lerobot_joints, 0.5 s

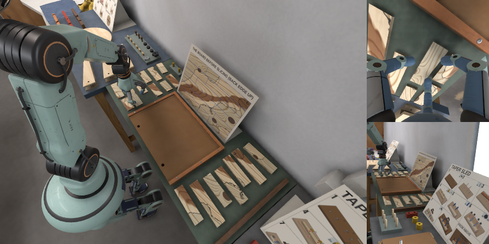R joints -51 3 123 -17 45 -126, 241 284 24, 7 0 -100, -99 -14 -7, 58, tips 0 -37 139, 32 19 139, -32 19 139. Torso joints 139. Base. Camera 209 -352 693, 23 49 -84, 90 -44 0
{"j1.pos": -51.5, "j2.pos": 3.2, "j3.pos": 122.7, "j4.pos": -16.7, "j5.pos": 45.4, "j6.pos": -125.6, "grip.pos": 41, "thumb_x.pos": 0.0, "thumb_y.pos": -36.8, "thumb_z.pos": 138.7, "index_x.pos": 32.0, "index_y.pos": 18.6, "index_z.pos": 138.7, "middle_x.pos": -32.1, "middle_y.pos": 18.6, "middle_z.pos": 138.7, "t1.pos": 138.6, "forward.pos": 0.0, "left.pos": 0.0, "turn_left.pos": 0.0}

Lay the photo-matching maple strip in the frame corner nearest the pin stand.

{"j1.pos": -51.4, "j2.pos": 3.5, "j3.pos": 123.1, "j4.pos": -15.3, "j5.pos": 44.8, "j6.pos": -126.5, "grip.pos": 41, "thumb_x.pos": 0.0, "thumb_y.pos": -36.9, "thumb_z.pos": 138.7, "index_x.pos": 32.4, "index_y.pos": 18.8, "index_z.pos": 138.8, "middle_x.pos": -32.4, "middle_y.pos": 18.8, "middle_z.pos": 138.8, "t1.pos": 138.6, "forward.pos": -0.1, "left.pos": 0.0, "turn_left.pos": 0.0}
